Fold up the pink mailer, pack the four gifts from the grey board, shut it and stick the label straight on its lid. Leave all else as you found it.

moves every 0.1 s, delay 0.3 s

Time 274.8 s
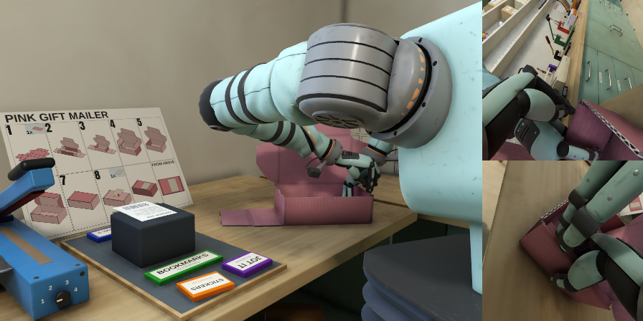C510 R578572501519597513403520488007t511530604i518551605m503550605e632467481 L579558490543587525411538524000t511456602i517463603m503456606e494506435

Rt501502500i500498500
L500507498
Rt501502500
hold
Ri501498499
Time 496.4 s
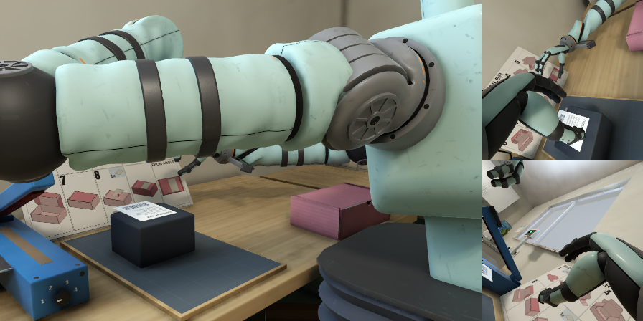C510 R465542478425548453460412475062t513502605i518577606m504576605e578534501 L474526427508599510510509401054t513494604i518427605m503427605e459506330

R508510494502492497500e494499497
R505503497501496499500
hold
R502498500
hold
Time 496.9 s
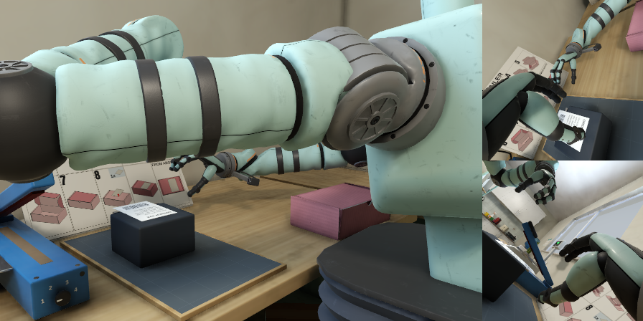C510 R470550472438553442462415463062t513502605i518577606m504576605e576534499 L474526427508599510510509401054t513494604i518427605m503427605e459506331

hold
R497502496t500504500i499497500m500496500
R492506492500499500500t500510500i499491500m500490500
R491508491t500511500i500489500m500488500
R491508491500500499500t500511500i500490500m500488500
R491506490t500510500i500489500m500490500
R490504489t500508500i500495500m500494500
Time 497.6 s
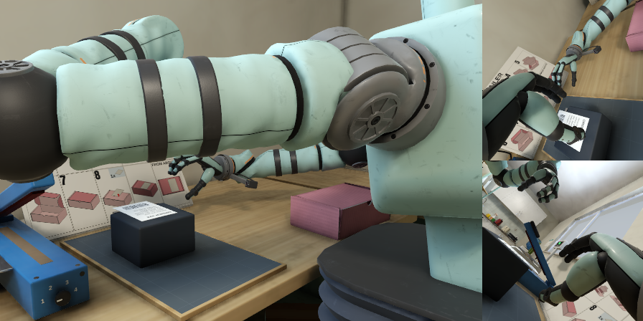C510 R468552470439553441462415463051t513508605i517572606m504571606e571535496 L474526427508599510510509401054t513494604i518427605m503427605e459506331

R490504488t500503500i500494500m500496500
R490504488i500498500m500499500
R492501490t500504499i500494499m500497499
R495498492t500502500i500498500m500499500
R496498493
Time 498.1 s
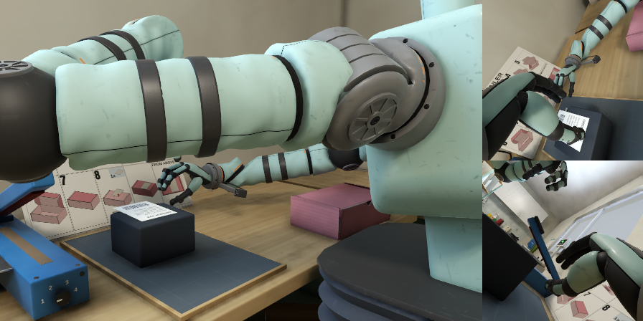C510 R462557464439553441461415463028t513519605i518560606m504559606e564535489 L474526427508599510510509401054t513494604i518427605m503427605e459506331

R495499494i500501500
R494498493
R494498492
R495499492
R495499492
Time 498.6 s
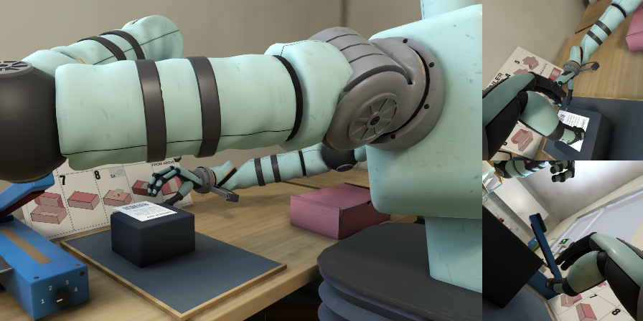C510 R457557460439553441461415463024t513520605i518557605m504558606e560534485 L474526427508599510510509401054t513494604i518427605m503427605e459506331

R495498493
R496498494
R498498495
hold
hold
